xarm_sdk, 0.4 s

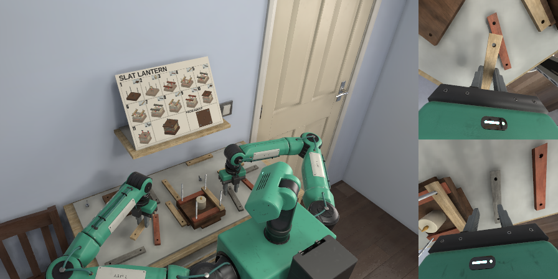R 467 -142 75, 0 0 -100, -17 -99 0, 43. L 480 275 96, 0 0 -100, -82 -58 0, 23. Base. Camera -385 572 1139, 67 -46 -58, -54 -84 4
right.set_servo_cartesian([467.0, -142.3, 74.6, 179.9, -0.1, -9.7])
right.set_gripper_position(332)
left.set_servo_cartesian([480.2, 275.0, 96.0, -179.9, 0.2, -54.7])
left.set_gripper_position(177)
base.move(0.0, 0.0, 0.0)

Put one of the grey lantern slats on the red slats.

right.set_servo_cartesian([461.4, -171.7, 46.0, 180.0, -0.1, -13.2])
right.set_gripper_position(363)
left.set_servo_cartesian([482.6, 163.4, 145.7, -180.1, 0.0, -26.0])
left.set_gripper_position(0)
base.move(0.0, 0.1, 0.0)
